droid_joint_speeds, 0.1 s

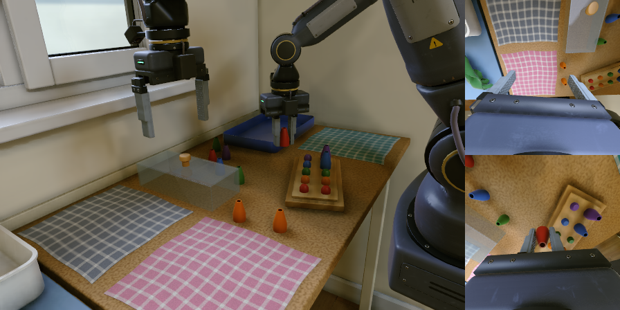R joints -31 49 -8 87 -15 55 69, 488 -5 106, 0 0 -100, -55 -84 0, 27. L joints 5 22 -1 83 -20 74 -1, 486 323 236, 0 0 -100, 0 -100 0, 110. Torso joints 505. Base. Camera 24 669 397, 64 -67 -37, -73 -68 -4

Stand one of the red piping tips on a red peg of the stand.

[-0.32, -0.22, 0.05, 0.60, -0.09, -0.29, 0.11, 0.78, 0.00, 0.00, 0.00, 0.00, 0.00, 0.00, 0.00, 0.00, 0.000, 0.000, 0.000, 0.00]
